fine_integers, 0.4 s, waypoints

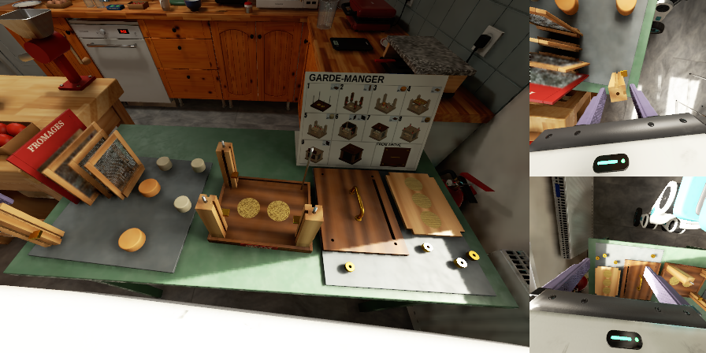R 260 -404 339, 0 0 -100, 0 100 0, 128. L 276 603 163, -1 0 -100, -95 -32 1, 56. Base. Head 6 53. Camera 144 7 545, 60 6 -80, 10 -99 0
25978,-40372,33885,12,31412,11,12800,27601,60316,16277,25524,-18244,-73,5562,0,0,0,1003,9194

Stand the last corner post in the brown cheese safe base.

25990,-40370,33884,12,31412,10,12800,27519,60482,10995,25575,-18281,36,5562,0,0,-1,992,9192
